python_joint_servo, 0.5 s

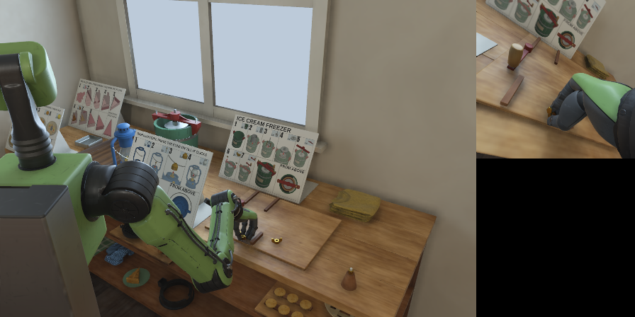R joints 10 25 91 -74 44, 525 -383 27, 0 0 -100, 74 -67 0, 8, tips 14 26 125, 20 49 125, 4 49 126, -13 47 122. Torso joints 706. Base. Camera -617 -429 918, 89 5 -46, 4 -100 -2
arm.servo_j([0.180, 0.438, 1.592, -1.294, 0.766])
arm.gripper.move(0.008)
arm.move_thumb(0.014, 0.026, 0.125)
arm.move_index(0.020, 0.049, 0.125)
arm.move_middle(0.004, 0.049, 0.126)
arm.move_ring(-0.013, 0.047, 0.122)
torso.move(0.706)
base.move(0.000, 0.000, 0.000)

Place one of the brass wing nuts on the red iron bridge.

arm.servo_j([0.415, 0.460, 1.613, -1.553, 0.727])
arm.gripper.move(0.000)
arm.move_thumb(0.018, 0.045, 0.120)
arm.move_index(0.020, 0.044, 0.122)
arm.move_middle(0.005, 0.044, 0.122)
